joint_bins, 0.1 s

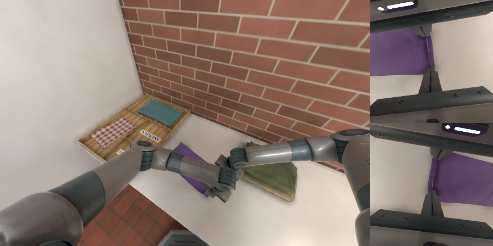R joints 70 43 -116 116 50 -55 -53, 467 -186 826, 11 14 -98, 61 77 17, 1. L joints 54 -3 -102 98 49 -96 68, 374 -113 826, 11 14 -98, -62 -77 -18, 2. Torso joints 859. Base. Head 2 45. Camera 137 0 1587, 70 2 -71, 3 -100 0

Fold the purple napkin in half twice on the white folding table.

128 130 128 129 128 128 128 30 128 127 128 127 128 127 129 33 128 128 128 128 128 128
